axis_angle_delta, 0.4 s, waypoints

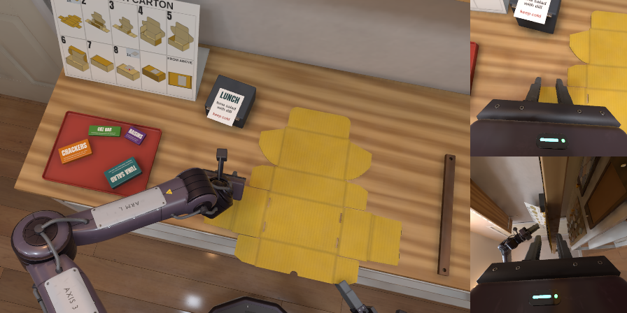R 337 -164 882, 70 71 0, 0 1 -100, 30. L 548 196 974, 53 0 -85, -1 -100 0, 30. Base. Camera 258 108 2023, 31 7 -95, 21 -98 0

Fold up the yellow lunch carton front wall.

right position: 3.1 3.1 0.0; rotation: -0.07 0.08 -0.99 0.5
left position: 0.0 0.1 -0.1
